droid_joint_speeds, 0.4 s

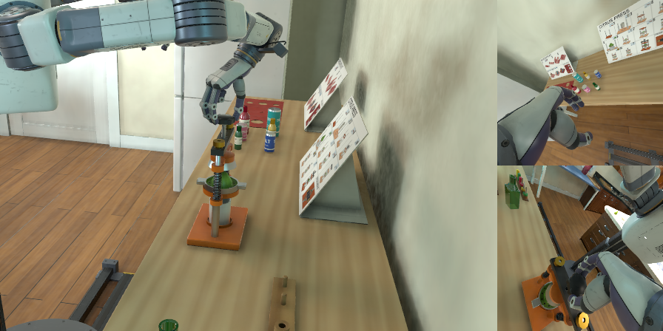R joints 105 37 -110 84 126 -110 -140, 484 -235 307, 0 -1 -100, -99 -11 0, 44, tips 15 17 124, 24 76 125, 6 77 126, -10 40 66, -22 39 59. L joints 100 81 -82 127 75 -77 47, 470 328 383, 0 0 -100, -100 0 0, 52, tips 15 -13 124, 24 -80 125, 7 -80 125, -10 -40 66, -21 -39 60. Torso joints 765. Base. Camera 35 -1243 636, 43 82 -38, 90 -44 7

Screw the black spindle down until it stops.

[-0.04, 0.42, 0.10, 0.11, 0.33, 0.66, 1.35, 0.72, 0.002, 0.019, -0.002, -0.001, -0.007, -0.002, 0.001, -0.008, -0.004, 0.000, 0.000, 0.000, 0.000, 0.000, 0.000, 0.00, 0.00, 0.00, 0.00, 0.00, 0.00, 0.00, 0.45, 0.000, 0.000, 0.000, 0.000, 0.000, 0.000, 0.000, 0.000, 0.000, 0.000, 0.000, 0.000, 0.000, 0.000, 0.000, 0.000, 0.000, 0.000, 0.000]
